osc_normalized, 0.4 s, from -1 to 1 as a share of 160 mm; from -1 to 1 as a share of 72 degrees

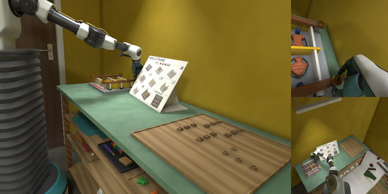R 389 -712 875, 0 0 -100, 98 -18 0, 21, tips 14 22 124, 15 72 125, 7 43 74, -10 40 66, -21 39 59. Base. Camera -1048 -721 1126, 96 -5 -27, -4 -100 5

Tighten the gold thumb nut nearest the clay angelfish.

[0.002, -0.004, 0.002, 0.003, 0.001, -0.004, 0.68, 0.005, 0.031, 0.000, 0.001, -0.030, 0.000, 0.000, 0.000, 0.000, 0.000, 0.000, 0.000, 0.000, 0.000, 0.000, 0.000, 0.000, 0.000]
